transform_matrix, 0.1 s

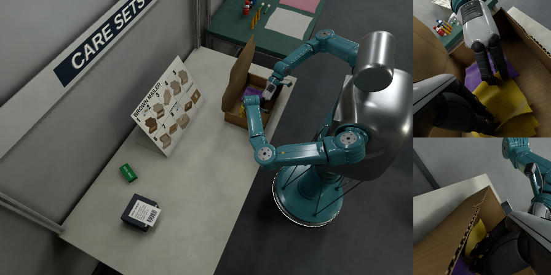R 480 -66 32, 30 22 -93, 1 97 23, 0, tips 13 36 125, 22 50 126, 1 52 126. L 524 8 39, 4 4 -100, -34 94 3, 0, tips 13 -39 126, 20 -49 125, 4 -49 126. Base. Camera 341 915 1228, 22 -48 -85, -90 -43 0
right matrix: -0.955 0.005 0.298 0.480 0.073 0.973 0.218 -0.066 -0.289 0.230 -0.930 0.032; gripper: 0.000; thumb: 0.013 0.036 0.125; index: 0.022 0.050 0.126; middle: 0.001 0.052 0.126
left matrix: -0.941 -0.335 0.038 0.524 -0.334 0.942 0.043 0.008 -0.050 0.028 -0.998 0.039; gripper: 0.000; thumb: 0.013 -0.039 0.126; index: 0.020 -0.049 0.125; middle: 0.004 -0.049 0.126
base: 0.000 0.000 0.000

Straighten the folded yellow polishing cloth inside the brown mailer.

right matrix: -0.955 0.005 0.298 0.480 0.073 0.973 0.218 -0.066 -0.288 0.230 -0.929 0.032; thumb: 0.019 0.072 0.108; index: 0.018 0.027 0.114; middle: 0.005 0.039 0.119
left matrix: -0.911 -0.394 0.122 0.531 -0.389 0.919 0.064 0.012 -0.137 0.011 -0.991 0.055; thumb: 0.020 -0.081 0.107; index: 0.019 -0.029 0.114; middle: 0.005 -0.036 0.119
